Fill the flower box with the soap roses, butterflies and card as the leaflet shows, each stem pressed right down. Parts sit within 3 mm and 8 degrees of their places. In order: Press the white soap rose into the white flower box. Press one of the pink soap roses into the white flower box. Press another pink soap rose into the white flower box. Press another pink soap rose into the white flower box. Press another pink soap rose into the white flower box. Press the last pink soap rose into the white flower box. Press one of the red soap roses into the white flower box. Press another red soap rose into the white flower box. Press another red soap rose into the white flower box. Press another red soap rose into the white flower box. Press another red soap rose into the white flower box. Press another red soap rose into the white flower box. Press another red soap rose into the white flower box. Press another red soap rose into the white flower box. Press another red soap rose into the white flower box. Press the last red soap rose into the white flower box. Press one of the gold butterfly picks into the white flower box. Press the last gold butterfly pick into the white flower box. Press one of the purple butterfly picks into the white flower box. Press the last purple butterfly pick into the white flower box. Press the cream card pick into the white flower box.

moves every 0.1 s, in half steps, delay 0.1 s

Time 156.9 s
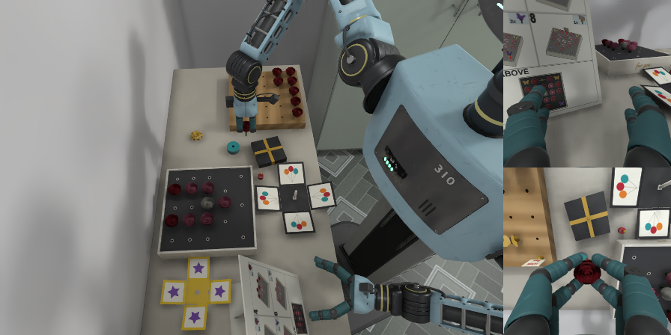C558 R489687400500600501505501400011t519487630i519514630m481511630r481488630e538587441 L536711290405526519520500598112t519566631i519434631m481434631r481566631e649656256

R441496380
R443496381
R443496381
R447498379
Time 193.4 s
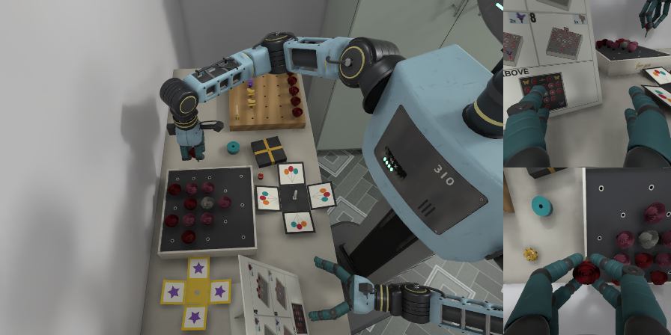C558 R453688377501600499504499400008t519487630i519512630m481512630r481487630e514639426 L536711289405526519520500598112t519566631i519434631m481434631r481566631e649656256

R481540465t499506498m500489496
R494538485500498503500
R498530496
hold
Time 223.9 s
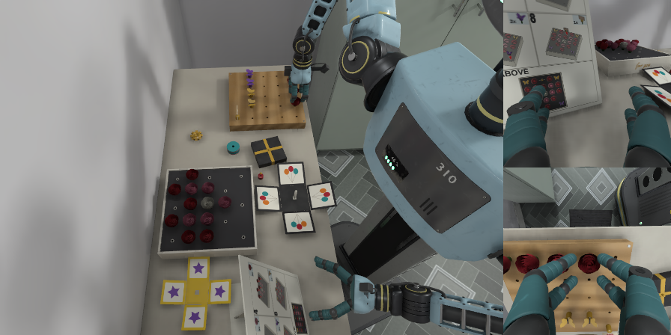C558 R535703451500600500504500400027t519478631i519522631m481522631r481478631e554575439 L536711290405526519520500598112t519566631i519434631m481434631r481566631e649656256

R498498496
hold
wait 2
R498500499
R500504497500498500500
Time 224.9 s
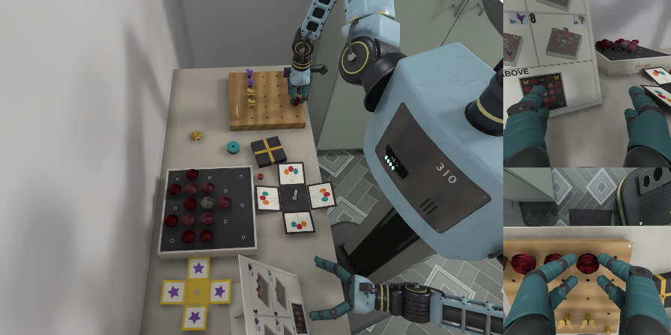C558 R534704451500600500505500400027t519478631i519522631m481522631r481478631e553576439 L536711290405526519520500598112t519566631i519434631m481434631r481566631e649656256

R500512497
R501512498e498512506
R501512498
R500512497
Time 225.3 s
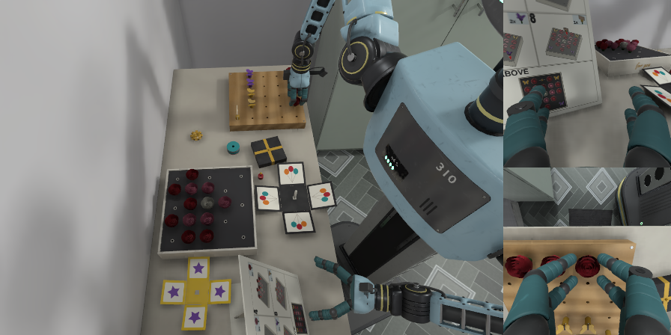C558 R534707451500600500505500400027t519478631i519522631m481522631r481478631e551578440 L536711290405526519520500598112t519566631i519434631m481434631r481566631e649656256

R498512499
R497510498
R498508499
hold
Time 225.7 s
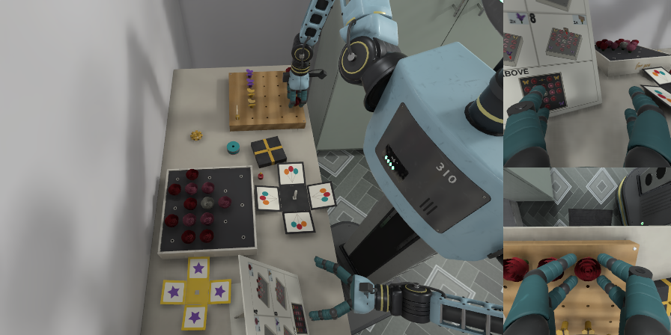C558 R534709451500600500505500400027t519478631i519522631m481522631r481478631e550580441 L536711290405526519520500598112t519566631i519434631m481434631r481566631e648656256

R501500498
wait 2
Rt500507500i500493500m500492500r500507500
Rt500502499i500498499m500497499r500502499
Rt500505499i500492498m500492498r500508498
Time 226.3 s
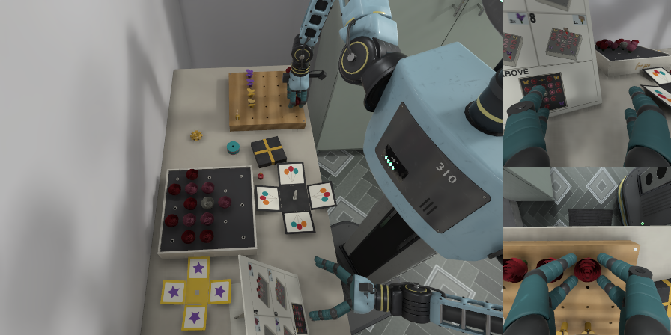C558 R534709451500600500505500400025t519480631i519521631m481521631r481479631e549580441 L536711290405526519520500598112t519566631i519434631m481434631r481566631e648656256

Rt500505500i500496500m500495500r500505500
Rt500503501r500503501
Rt500499501i500502501m500501501r500498501
Rt500501499i500496498m500496498r500503498
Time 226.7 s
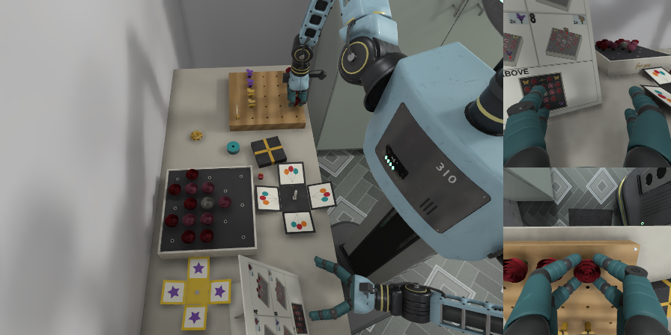C558 R534709451500600500505500400015t519484631i519516631m481515631r481484631e549580441 L536711290405526519520500598112t519566631i519434631m481434631r481566631e648656256

Rt500505497i500491496m500491496r500509496
Rt500507497i500489496m500489495r500511496
hold
R500496497
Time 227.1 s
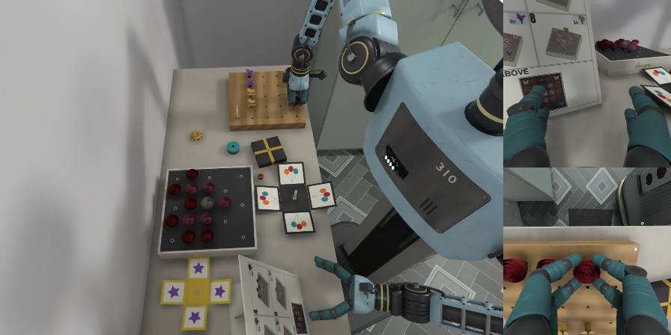C558 R534709451500600500505500400012t519485630i519514630m481513630r481486630e549580441 L536711290405526519520500598112t519566631i519434631m481434631r481566631e648656256

R501488498i500492497
R502476497
R501460496
R499444494
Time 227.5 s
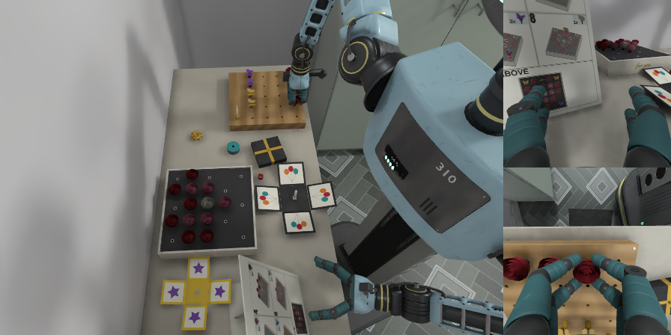C558 R534707451500600500505500400012t519486630i519514630m481513630r481486630e551577440 L536711290405526519520500598112t519566631i519434631m481434631r481566631e648656256

R495430494
R485420486
R463420469e534448463
R440428450
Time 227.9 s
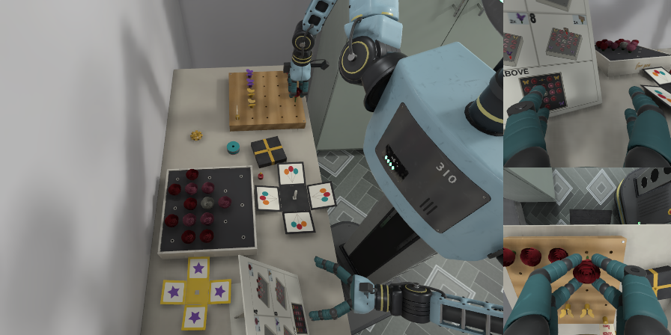C558 R533695449500600500505500400012t519486630i519514630m481513630r481486630e558568434 L536711290405526519520500598112t519566631i519434631m481434631r481566631e648656256

R420450434
R406472426
R402490420e432496493
R402500418
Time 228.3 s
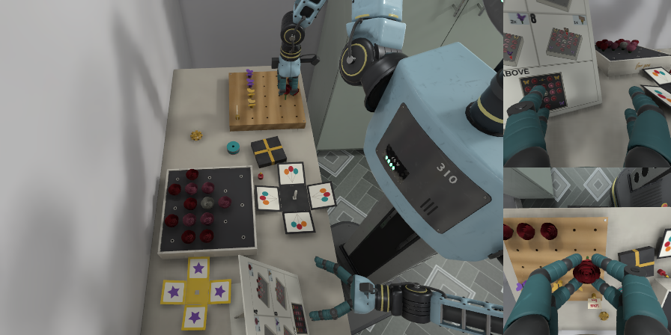C558 R521686440501600501505501400011t519486630i519514630m481513630r481486630e553563430 L537711290405526519520500598112t519566631i519434631m481434631r481566631e649656256

R403502413
R402502410
R404502409e435526503
R405500410
